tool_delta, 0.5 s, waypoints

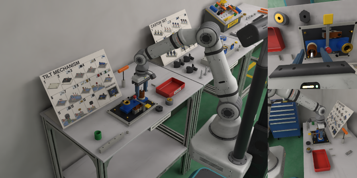R 41 998 1415, 0 100 0, -68 0 -74, 56. Camera 1081, 0 57 82, 100 0 0

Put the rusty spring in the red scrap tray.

R501499503500500500468
